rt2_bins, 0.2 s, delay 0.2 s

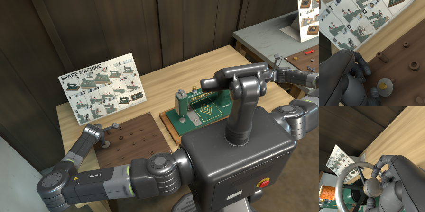R 452 -356 190, -5 100 0, 95 5 -31, 24, tips 11 20 107, 23 74 108, 6 45 70, -10 41 62, -21 40 56. L 478 400 57, 0 0 -100, -100 0 0, 15, tips 17 -26 106, 17 -69 107, 6 -43 74, -10 -40 66, -21 -39 60. Base. Camera -276 295 1036, 64 -18 -75, -36 -93 -8

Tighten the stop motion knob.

0 128 128 128 128 128 128 227 131 133 128 125 123 127 128 128 128 128 128 128 128 128 128 128 128 128 128 128 128 214 128 128 128 128 128 128 128 128 128 128 128 128 128 128 128 128 128 128
